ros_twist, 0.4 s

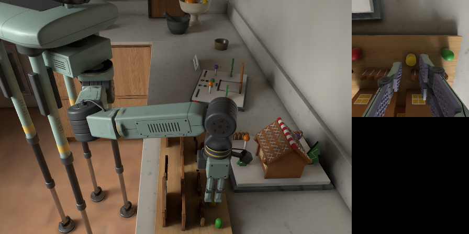R 800 -172 76, 0 0 -100, 52 -85 0, 27. Base. Camera 977 -648 682, -43 69 -59, 85 53 0

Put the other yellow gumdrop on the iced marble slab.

twist: {linear: {x: 0.001, y: -0.003, z: -0.013}, angular: {x: 0.00, y: 0.00, z: 0.00}}
gripper: {position: 0.027}
cmd_vel: {linear: {x: 0.000, y: 0.000}, angular: {z: 0.000}}
